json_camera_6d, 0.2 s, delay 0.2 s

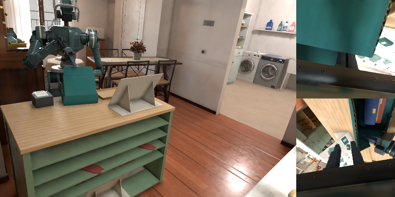R -547 -247 1548, 47 88 4, -42 18 89, 25. L -431 -82 1669, 40 59 -70, 89 -7 45, 2. Base. Camera 663, 10 -93 -36
{"right": {"position": [-0.547, -0.247, 1.548], "rotation": [-0.776, 0.432, -0.459, -0.422, 0.184, 0.888], "gripper": 0.025}, "left": {"position": [-0.431, -0.082, 1.669], "rotation": [-0.217, 0.807, 0.550, 0.889, -0.070, 0.452], "gripper": 0.002}, "base": [0.000, 0.000, 0.000]}

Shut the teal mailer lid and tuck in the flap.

{"right": {"position": [-0.549, -0.238, 1.567], "rotation": [-0.792, 0.404, -0.458, -0.424, 0.175, 0.888], "gripper": 0.036}, "left": {"position": [-0.431, -0.081, 1.670], "rotation": [-0.221, 0.804, 0.553, 0.888, -0.069, 0.455], "gripper": 0.000}, "base": [0.000, 0.000, 0.000]}
